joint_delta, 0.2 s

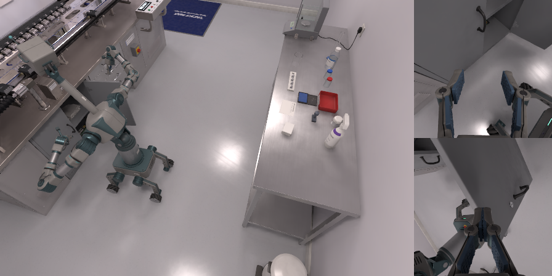R joints 8 80 49 74 104 -115 9, 408 -628 769, 17 48 -86, -32 -80 -51, 0. L joints 82 56 -68 144 -133 62 -142, 468 72 659, 46 -55 -69, -76 -64 1, 57. Torso joints 56. Base. Camera -875 923 2213, 13 -57 -81, -98 -21 0

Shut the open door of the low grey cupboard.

R482513412449532543369500 L500500500500501500500500 B500500500
